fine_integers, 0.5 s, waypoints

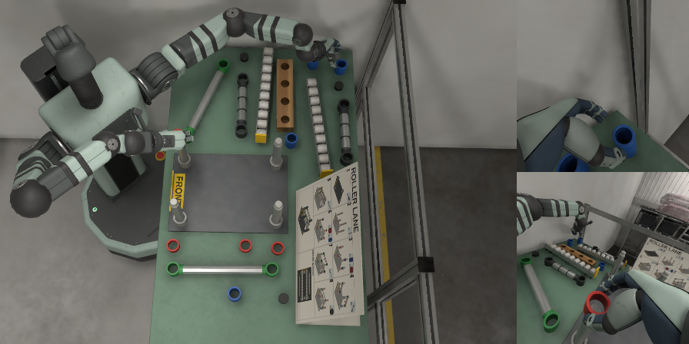R 267 127 216, -34 34 -87, 70 71 1, 33, tips 12 15 105, 19 60 105, 5 62 105, -9 36 46. L 352 755 74, 44 31 -85, 58 -81 0, 56, tips 13 -5 104, 20 -74 105, 5 -73 105, -9 -34 55. Base. Camera 914 -200 1656, -26 27 -93, 69 72 2
26654,12670,21643,-10075,-24655,-2684,3336,1219,1519,10470,1943,6040,10544,525,6190,10541,-863,3635,4640,35208,75522,7383,-27310,-8741,-7914,5578,1283,-513,10413,1990,-7355,10528,548,-7348,10538,-865,-3407,5535,0,0,0

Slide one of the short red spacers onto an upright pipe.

26449,12649,12045,-10076,-24654,-2674,1895,1270,2573,10327,1880,5540,10446,519,5674,10424,-861,3638,4632,35212,75517,7397,-27310,-8738,-7914,5593,1288,-538,10418,1987,-7372,10528,553,-7365,10540,-867,-3406,5545,2,-8,0
